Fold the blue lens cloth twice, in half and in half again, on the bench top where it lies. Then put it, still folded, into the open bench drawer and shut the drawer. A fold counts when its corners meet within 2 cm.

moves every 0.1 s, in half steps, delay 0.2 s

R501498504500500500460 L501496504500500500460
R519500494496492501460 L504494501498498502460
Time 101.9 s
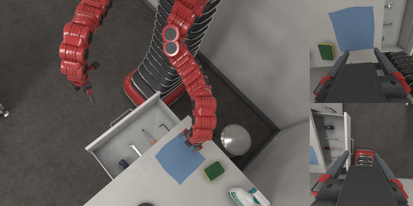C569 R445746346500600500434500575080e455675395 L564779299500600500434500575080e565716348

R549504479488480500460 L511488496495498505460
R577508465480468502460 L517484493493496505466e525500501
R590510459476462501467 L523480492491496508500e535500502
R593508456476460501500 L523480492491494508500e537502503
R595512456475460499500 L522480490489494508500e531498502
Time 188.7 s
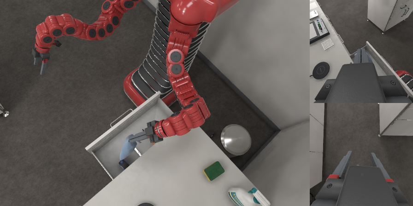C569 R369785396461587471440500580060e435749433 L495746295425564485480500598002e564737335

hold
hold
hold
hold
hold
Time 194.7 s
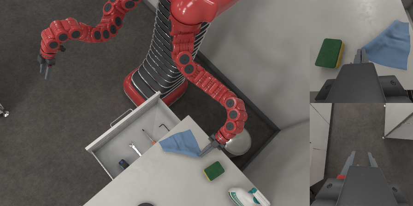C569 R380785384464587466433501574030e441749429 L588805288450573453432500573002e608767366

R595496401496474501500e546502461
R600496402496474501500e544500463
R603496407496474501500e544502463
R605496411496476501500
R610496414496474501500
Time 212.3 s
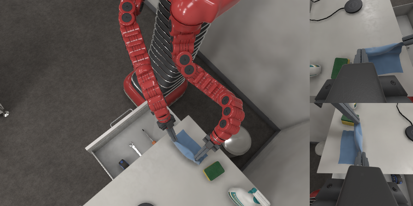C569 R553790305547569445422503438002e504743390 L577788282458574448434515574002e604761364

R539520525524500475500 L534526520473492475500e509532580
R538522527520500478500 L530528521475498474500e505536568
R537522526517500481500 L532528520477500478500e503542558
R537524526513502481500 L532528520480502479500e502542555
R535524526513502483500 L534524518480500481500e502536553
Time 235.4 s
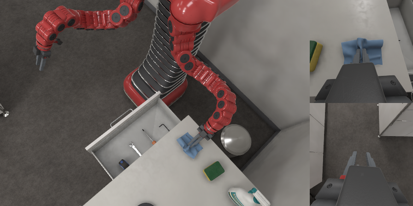C569 R371782397460587470440500580029e424748450 L575809302449574455434500575006e607774379

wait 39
L502502502502500498540
L502502502502500498540
L502502502502500498540
L502502502500500500540
L500502502500500500540
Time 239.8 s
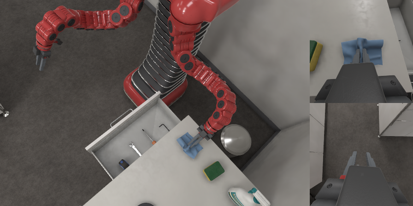C569 R371782397460587470440500580029e424748450 L575809302450574455433500574013e607774379

L500502502500500500538
hold
hold
hold
hold
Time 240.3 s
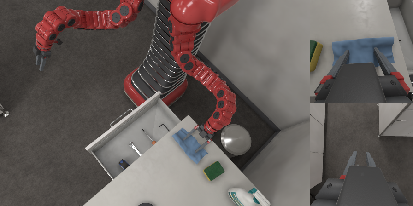C569 R371782397460587470440500580029e424748450 L575809301450574455433500575080e607774379

hold
hold
hold
hold
L500492502
L498484502
L498482500
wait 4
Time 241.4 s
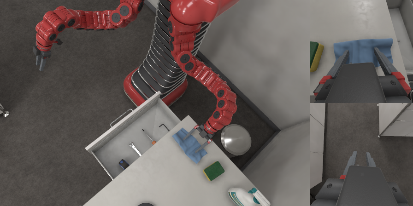C569 R371782397460587470440500580029e424748450 L575807301450574455433500574080e607773379

L500496502500500500468
hold
hold
hold
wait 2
L501500504
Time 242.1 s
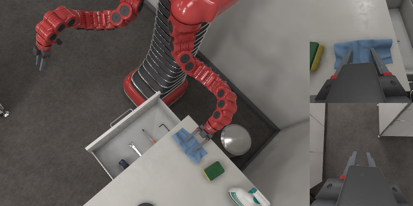C569 R371782397460587470440500580029e424748450 L574807301450574455433500575049e607773378

L500502502
L500506502
L500506502
L500508502
L500508502
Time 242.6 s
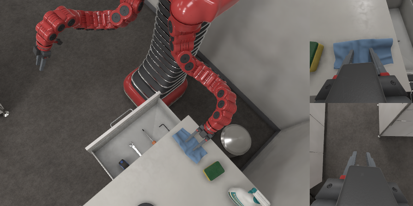C569 R371782397460587470440500580029e424748450 L574808301450574455433500575048e607773379

L500506502
hold
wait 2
L501502504500500500497
hold
hold
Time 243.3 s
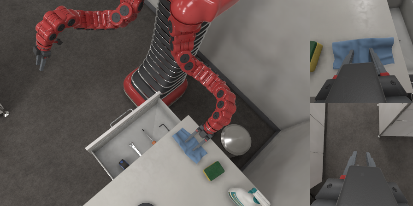C569 R371782397460587470440500580029e424748450 L574809301450574455433500575048e607774379

L500502502502500500497
hold
L500502502502500500497
hold
L500502502500500500497
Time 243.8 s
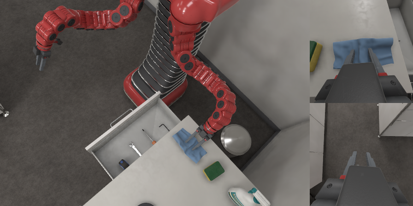C569 R371782397460587470440500580029e424748450 L574809301450574455433500575042e607774379

hold
L500502502500500500497
hold
L500502502502500498497
hold
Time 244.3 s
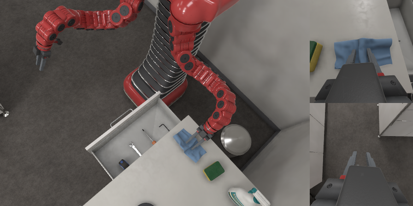C569 R371782397460587470440500580029e424748450 L574809301450574455433500574034e607774379

L500502502500500500497
L502502502500500500500
L503502504500500500497
hold
L500502502502500500497
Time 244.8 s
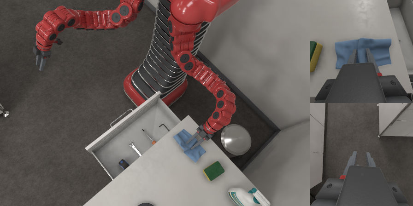C569 R371782397460587470440500580029e424748450 L574809301450574455433500575025e607774379

hold
L500502502500500500497
hold
L500502502500500500497
hold
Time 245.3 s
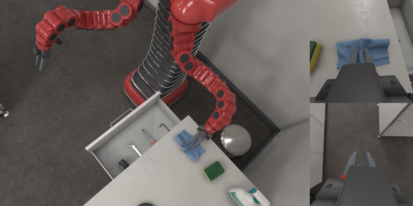C569 R371782397460587470440500580029e424748450 L574809301450574455433500575019e607774379

L500502502502500500497
hold
L500502502500500500497
hold
L502502502500500498497
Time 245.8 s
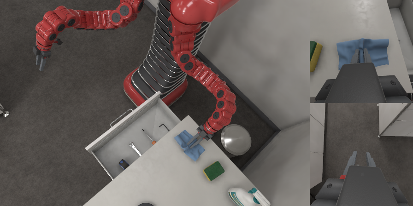C569 R371782397460587470440500580029e424748450 L574809301450574455433500575014e607774379

hold
L500502502502500500497
L501502504
hold
hold
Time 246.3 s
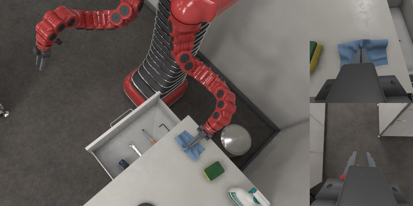C569 R371782397460587470440500580029e424748450 L574809301450574455433500575003e607774379

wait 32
L500490502
L500478502
L500462502
L500452502
L501442504
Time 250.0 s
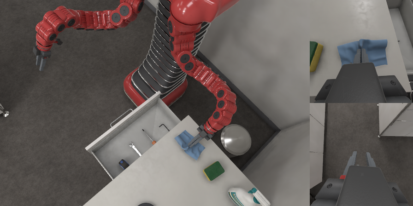C569 R371782396460587470440500580029e424748450 L574807301450574455433500575003e607773379

L501436504500500500500
L501432504
L500430502
L500428502
L500434502e510452488
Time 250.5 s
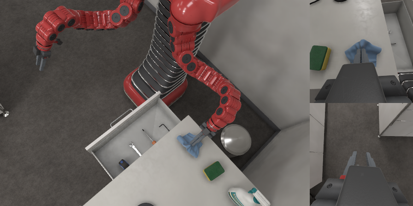C569 R371782397460587470440500580029e424748450 L575795302450574455433500574003e610767377

L501454504
L498474502
L498490502
hold
hold
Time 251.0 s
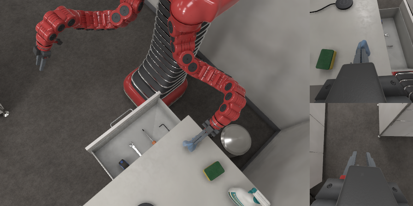C569 R371782397460587470440500580029e424748450 L575785301450574455433500574003e611759375

hold
hold
hold
hold
hold
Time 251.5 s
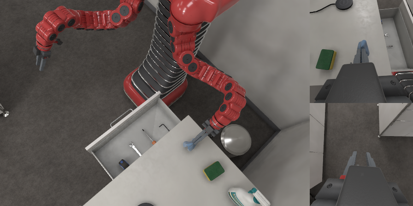C569 R371782396460587470440500580029e424748450 L575785301450574455433500574003e611758374

hold
hold
hold
hold
hold
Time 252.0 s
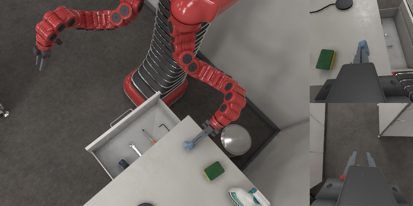C569 R371782396460587470440500580029e424748450 L575785301450574455433500574003e611758375

hold
hold
hold
hold
L469498506
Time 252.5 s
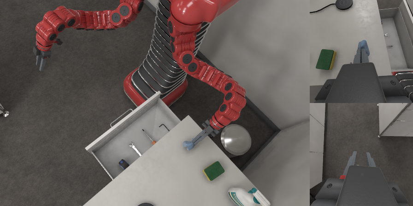C569 R371782396460587470440500580029e424748450 L575785301450574455433500574003e611758375

L436498508
L410496511
L406496510
L406496510
L406498510
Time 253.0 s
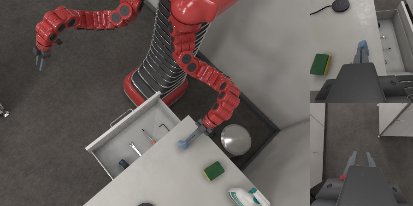C569 R371782397460587470440500580029e424748450 L564785302451575455433500574003e609759374

L407498512500502500500
L405496512
L404496510
L404496510498502502500e458492481
L406496510
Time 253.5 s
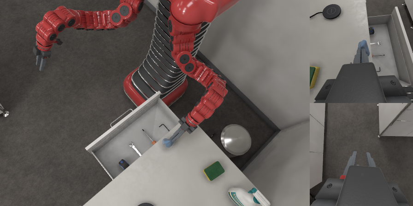C569 R371782397460587470440500580029e424748450 L544785304451575456433500575003e601759372

L407496512
L408500511e443506470
L410506509500502502500
L428522505503502506500
L450540503507500507500
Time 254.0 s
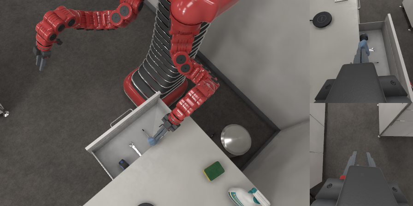C569 R371782397460587470440500580029e424748450 L524785306450574456434500575003e591758367

L478554500510500508500
L493560497510500510500
L505560495510500510500
L509558492510500510500
L519548484514500512500
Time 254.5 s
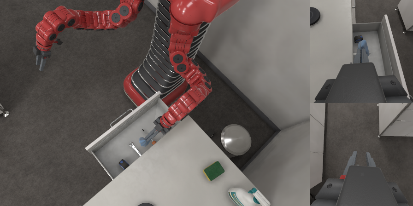C569 R371782397460587470440500580029e424748451 L515795306445574460435492575003e584765365

L526532477517500515500
L531514470517500515500
L534506467517498515500
L536502465517498515500
L534500463517498515500
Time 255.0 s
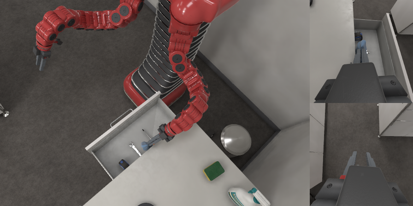C569 R371782397460587470440500580029e424748451 L520804301438572470437477574003e583773364

L534500465517500515500
L534500465515498514500
L532498465512500510500
L532500465510500508500
L533502467509500506500
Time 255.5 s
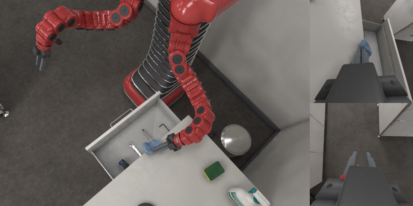C569 R371782397460587470440500580029e424748451 L527805293430568478440460569003e583773355

L532500465507498507500
L533502467507498507500
L533502467509498506500
L533504467510498508500
L532502465509498506500
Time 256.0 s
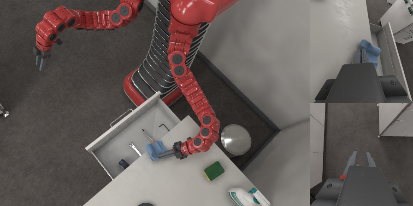C569 R371782397460587470440500580029e424748451 L534806285425564483443451566003e582769347

L532504465507498507500
L529502470507500507500
L521498482
L511496494
hold
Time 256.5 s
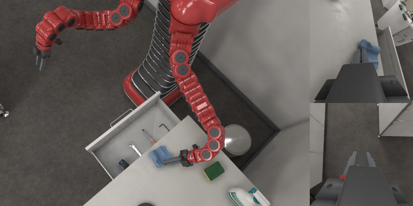C569 R371782396460587470440500580029e424748451 L540808277421560487447443562003e582758335

hold
hold
R500498502 L497494505500500500522
L496490509
L492488512
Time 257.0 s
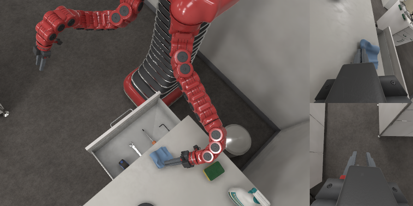C569 R371782397460587470440500580029e424748451 L541808277421561488446443562003e583755332

L492488512
hold
L497494507
hold
hold
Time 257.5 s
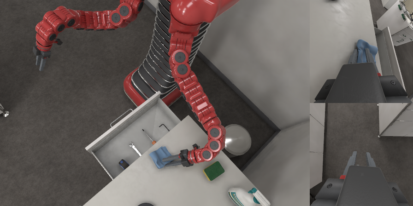C569 R371782396460587470440500580029e424748451 L540806278421561488446443562025e582756334

hold
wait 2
L502500502500500500475
L504504499
L506506497
L507506497
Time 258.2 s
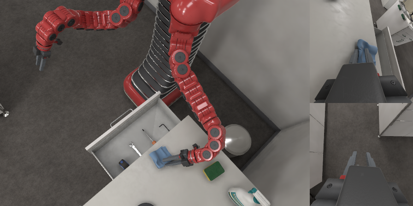C569 R371782397460587470440500580029e424748451 L540806279421560488447443562013e582757334

L504502497500500498500
hold
hold
hold
L499480504
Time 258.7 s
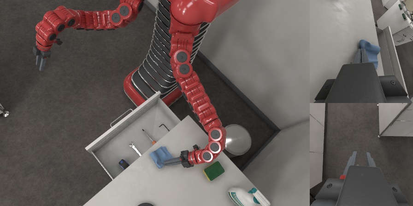C569 R371782397460587470440500580029e424748451 L540808278422561488446443562002e583755333

L499466506
L495454507495500497500e486490513
L494454509490500492500e481496520
L492456510481500485500e479508541
L492456512473500477500
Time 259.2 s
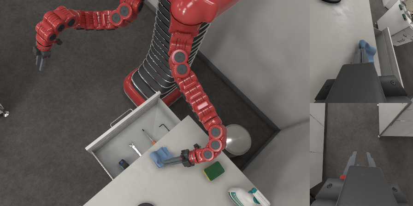C569 R371782397460587470440500580029e424748451 L540803278422562487445444563002e582755334

L490452514466500472500
L487452517466502470500e513518561
L487452517466502470500e523514555
L485452517466502472500e525510546
R500498502 L487450517464502472500e520498543
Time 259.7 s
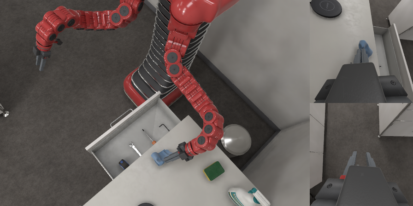C569 R371782396460587470440500580029e424748450 L539793280436572472436470571002e580757345

R500498502 L488454514467502474500e516500532
L492464512476502482500
hold
hold
hold
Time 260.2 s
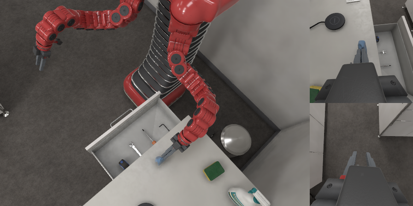C569 R371782397460587470440500580029e424748451 L535785283450575457434500576002e585757354

hold
hold
hold
hold
hold
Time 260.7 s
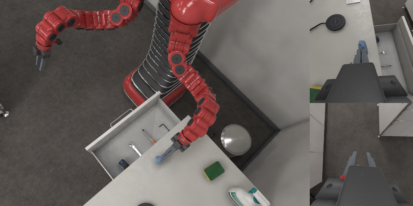C569 R371782396460587470440500580029e424748451 L536784283449574456434500576002e585757354

hold
hold
hold
hold
hold
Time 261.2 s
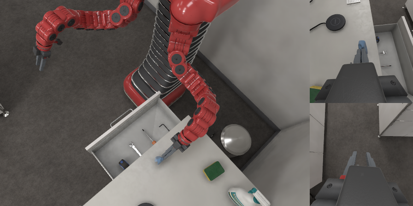C569 R371782396460587470440500580029e424748451 L536784283449574456434500576002e585757354

hold
hold
hold
L504498499498500498500
L517496485488500490500
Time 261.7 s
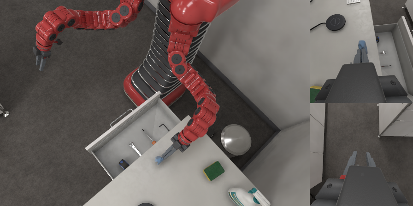C569 R371782396460587470440500580029e424748451 L536784283449574456434500576002e585757354

L534496467478500480500
Re500502498 L546494453468500471500e492510501
Re499502496 L550496450466498470500e493514503
L542502455469498473500
L532508465473498477500
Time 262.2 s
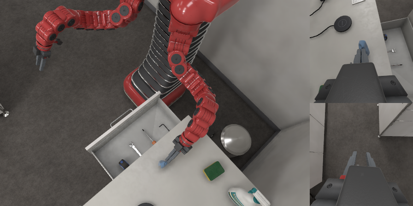C569 R371782397460587470440500580029e424748451 L541784277457573447436517575002e585757354

L514516485481500483500
Re502500498 L499524504488500490500e495532519
Re502500498 L484526521e495538517
L477526531
L474524533503500504500
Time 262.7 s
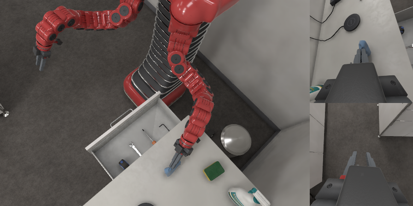C569 R371782396460587470440500580029e424748450 L546788272468569436439537570002e584762357

L472522534
L472526534505500505500
L473526531
L477526529505502505500
L477526527
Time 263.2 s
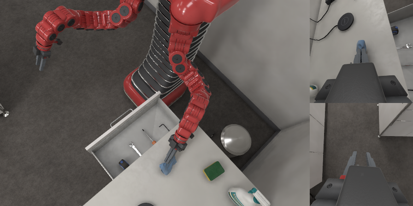C569 R371782397460587470440500580029e424748450 L540794278467570436438534570002e583768361

L479528526505500505500
L479528526505500505500
L482528524
L484526521505500503500
L485524519503500504500
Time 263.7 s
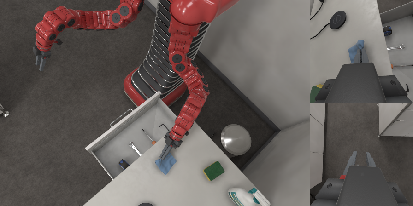C569 R371782397460587470440500580029e424748450 L535801284464571439437530572002e582773365

L485522519503500504500
L487522517503502504500
L487522517
L492516512502500502500
hold
